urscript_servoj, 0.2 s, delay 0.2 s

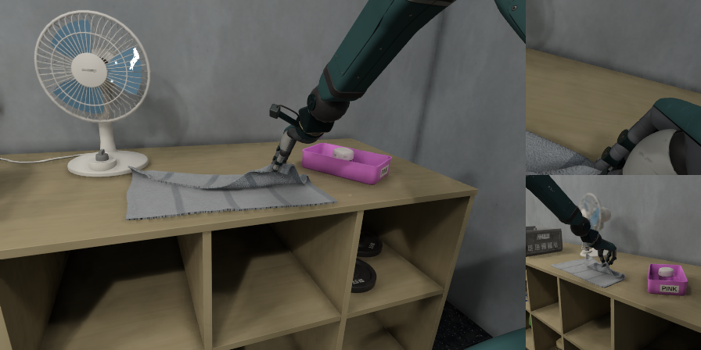R joints 1 36 97 -1 32, 733 21 744, 25 31 -92, 90 -43 10, 1, tips 16 36 126, 22 52 126, 3 52 126. Torso joints 399. Camera 14 336 993, 88 -34 -34, -35 -94 4
servoj([0.0143, 0.6324, 1.6955, -0.0192, 0.5514])
rq_move(254)
set_thumb([0.016, 0.036, 0.126])
set_index([0.022, 0.052, 0.126])
set_middle([0.003, 0.052, 0.126])
set_torso([0.399])

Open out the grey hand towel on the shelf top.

servoj([0.0226, 0.6541, 1.6012, 0.0714, 0.4755])
rq_move(255)
set_thumb([0.020, 0.073, 0.109])
set_index([0.018, 0.028, 0.115])
set_middle([0.005, 0.040, 0.120])
